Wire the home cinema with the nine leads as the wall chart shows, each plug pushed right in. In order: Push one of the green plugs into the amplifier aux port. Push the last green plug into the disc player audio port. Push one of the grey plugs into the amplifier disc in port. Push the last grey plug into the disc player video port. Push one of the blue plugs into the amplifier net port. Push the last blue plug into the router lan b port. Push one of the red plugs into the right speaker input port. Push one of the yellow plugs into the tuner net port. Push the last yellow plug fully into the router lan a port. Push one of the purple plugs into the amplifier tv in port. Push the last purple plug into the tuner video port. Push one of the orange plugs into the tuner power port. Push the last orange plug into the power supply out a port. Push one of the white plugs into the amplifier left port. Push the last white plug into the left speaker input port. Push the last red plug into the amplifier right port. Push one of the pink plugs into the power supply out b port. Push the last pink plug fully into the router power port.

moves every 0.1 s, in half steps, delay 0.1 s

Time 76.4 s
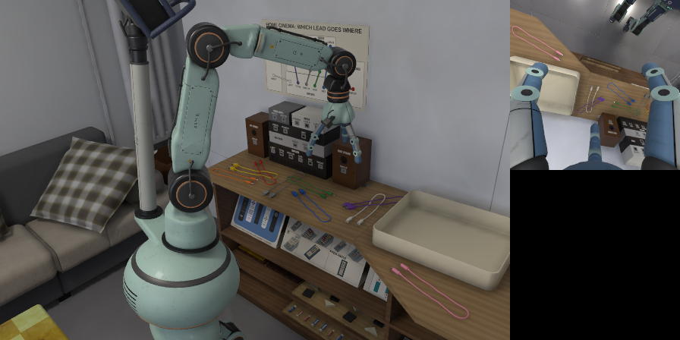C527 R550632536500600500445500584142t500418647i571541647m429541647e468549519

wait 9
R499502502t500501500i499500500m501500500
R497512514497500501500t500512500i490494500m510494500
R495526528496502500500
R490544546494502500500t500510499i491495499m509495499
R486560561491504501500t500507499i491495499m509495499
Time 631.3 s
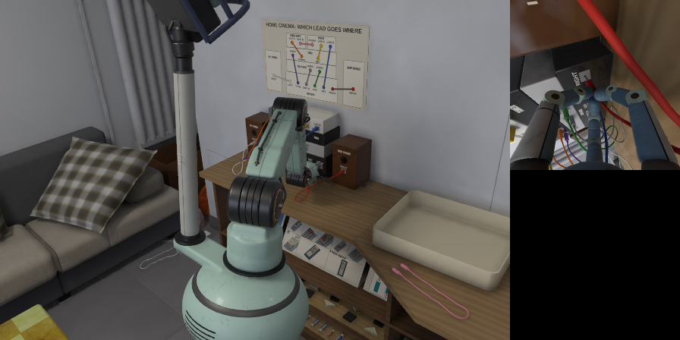C527 R547714663534537587427569499003t500488645i508503638m492503638e519615569

R505502504
R506500507
R504500506
R505500504
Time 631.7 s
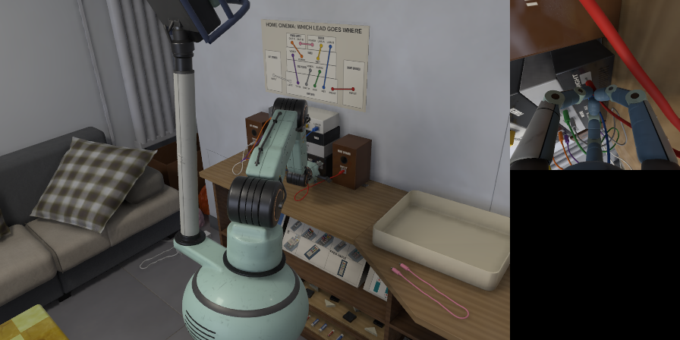C527 R548715665534537587427569499003t500488645i508503638m492503638e519615569

hold
hold
hold
R504498506
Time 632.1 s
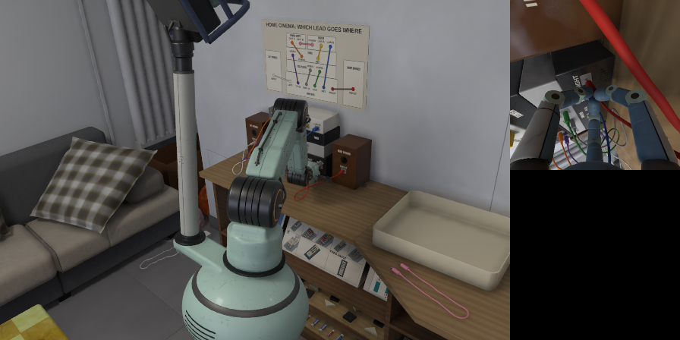C527 R549715665534537587427569499003t500488645i508503638m492503638e519616569

R508498507
R511498509
R511498509
R511498511t500495502
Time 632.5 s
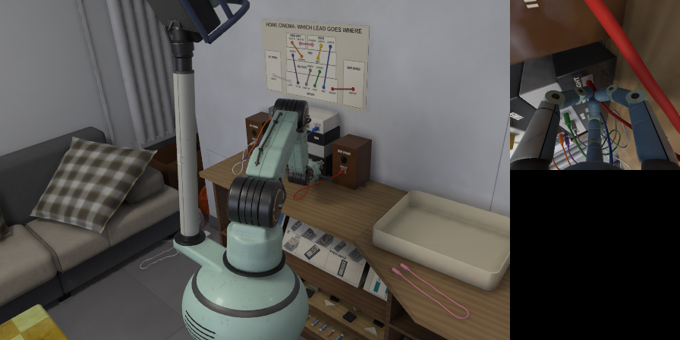C527 R550714666534537587427569499003t500488645i508504638m492503638e520616569

R513500512t500494502
R513498512t500493502
R511498511t500498501
Rt500501500
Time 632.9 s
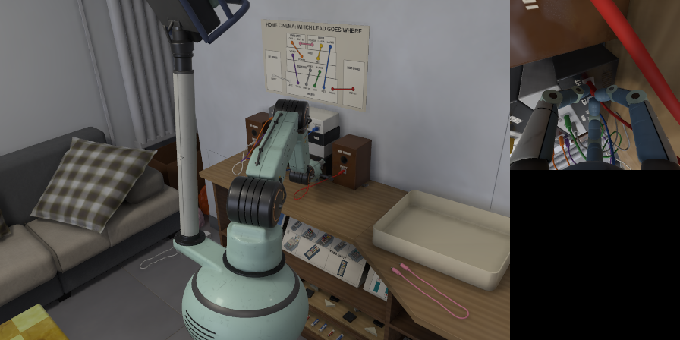C527 R551714667534537587427568499007t500482647i508504638m492504638e520617569

R510498508
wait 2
Rt500487496i493496495m507497495
Rt500486491
Rt500487487
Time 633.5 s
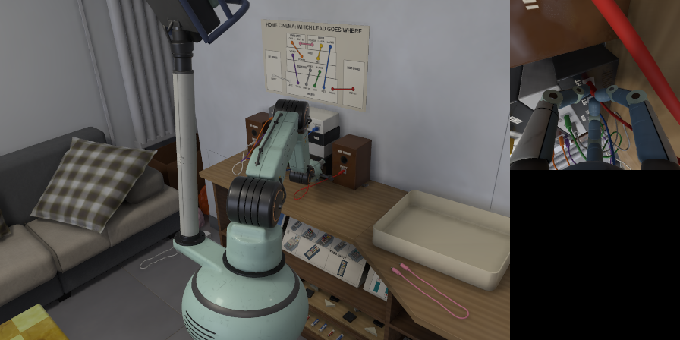C527 R551714667534537587427568499008t500481646i508504638m492504638e520617569

R507496505i493497495m507497495
R502490494498500499500t500502494i494497495m506498495
R496482479496498500500t500504498
R488470454492494499500t500504499
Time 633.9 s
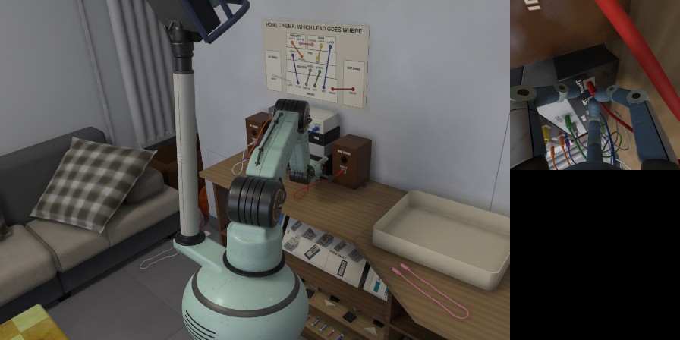C527 R551714666534538586427569498016t500470633i508504637m491503637e520616569

R487458432486488497500t500504500
R493450415484478491500t500504500i496499498m503500498
R504442405483468484500t500504500
R515440400483462478500t500505500
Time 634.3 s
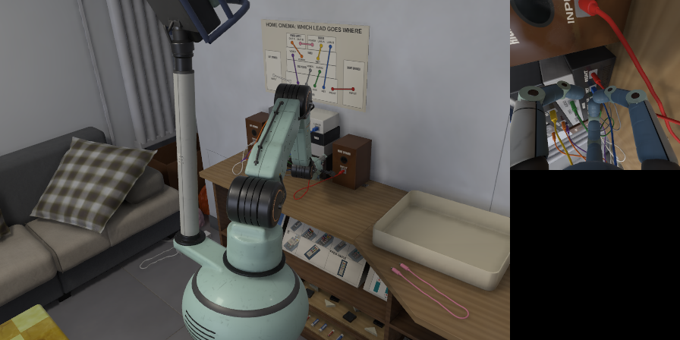C527 R549704651525545586432571483008t500476633i506502635m494502634e524595558

R523440401485458474500t500507500i509507498m492506499
R530446400485456474500t500503500i511508497m490507498
R536454396485458472500i510507498
R542462392486458471500
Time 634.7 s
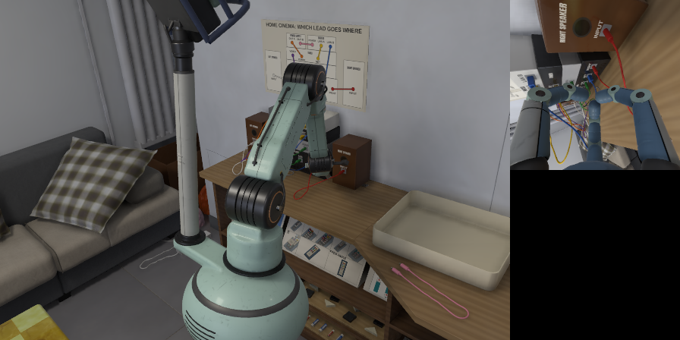C527 R552693632511550586452578460013t500482633i511506633m489506633e530582546

R546470391485460472500
R550478393483464472500
R552482394482464471500
R553486392482464471500
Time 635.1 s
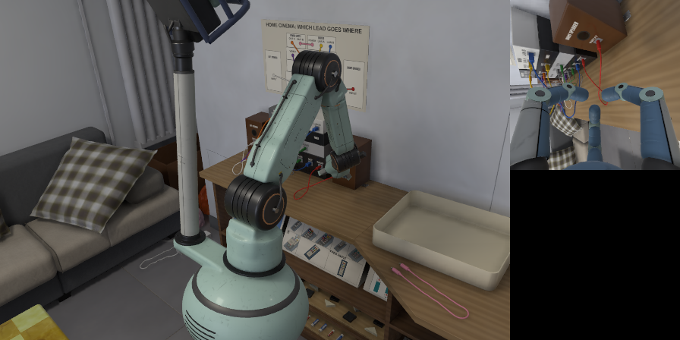C527 R562687609499558581483580442022t500481633i517510632m484509632e536572530

R553492390482466471500
R550496389479468472500
R546500387477472476500
R542506385476474479500
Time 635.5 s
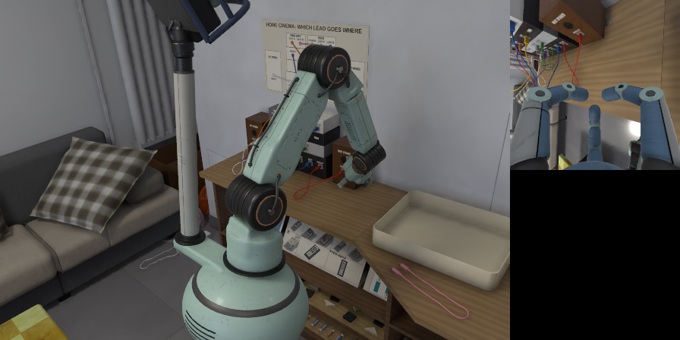C527 R572685585494570571516571432022t500481633i517510632m484509632e538566517

R539514384477476482500
R536520385476480486500
R533524386476484490500
R533526386476486490500
